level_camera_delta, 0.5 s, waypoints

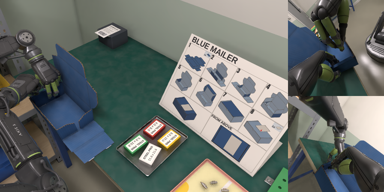R -405 603 658, 8 88 46, 15 -47 87, 0, tips 16 46 123, 24 51 126, 6 46 124, -10 41 61, -21 40 56. L -380 667 723, -1 100 -1, -75 0 66, 7, tips 16 -36 124, 27 -57 125, 7 -59 122, -10 -43 56, -22 -41 51. Base. Camera 1506, 0 69 73, 100 0 0

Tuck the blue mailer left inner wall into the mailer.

R574487414496518501511t499485501i499512499m500516502r500498503l501498502 L504446488500503500530t500518500i498483500m500481503r500503505l501503504 B500500500
